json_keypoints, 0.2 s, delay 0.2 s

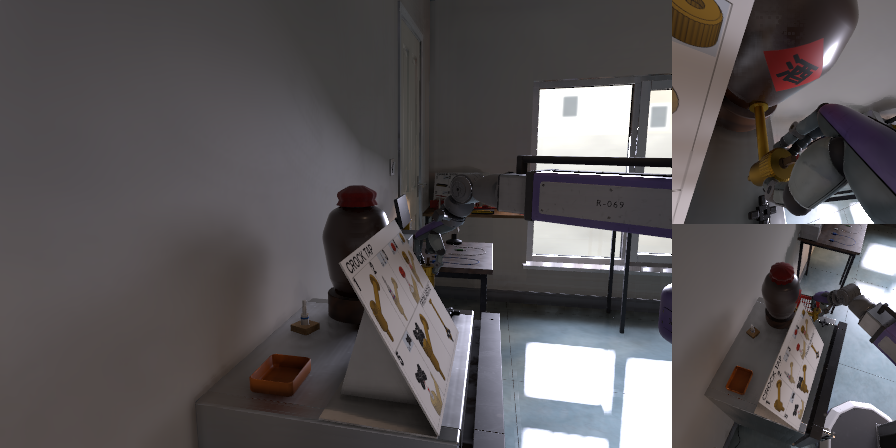R 491 -461 1014, -1 0 -100, 68 -73 -1, 30, tips 16 23 122, 24 69 123, 6 68 123, -9 31 76, -18 32 68. Base. Camera 594 729 1324, 10 -98 -16, -99 -10 -2
{"arm": {"points": [492.4, -461.7, 1133.6, 473.7, -442.9, 1014.0, 507.8, -479.5, 1013.3], "thumb": [15.9, 23.1, 121.8], "index": [24.0, 68.6, 123.2], "middle": [5.8, 67.9, 123.0], "ring": [-8.7, 30.9, 76.0], "little": [-17.7, 31.8, 67.6]}, "base": [0.0, 0.0, 0.000]}

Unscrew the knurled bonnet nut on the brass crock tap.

{"arm": {"points": [493.3, -461.2, 1134.5, 475.7, -464.0, 1014.5, 510.4, -458.7, 1014.4], "thumb": [15.9, 43.1, 115.8], "index": [22.0, 57.2, 121.1], "middle": [5.8, 57.9, 119.0], "ring": [-8.7, 29.6, 71.1], "little": [-15.7, 30.0, 61.0]}}
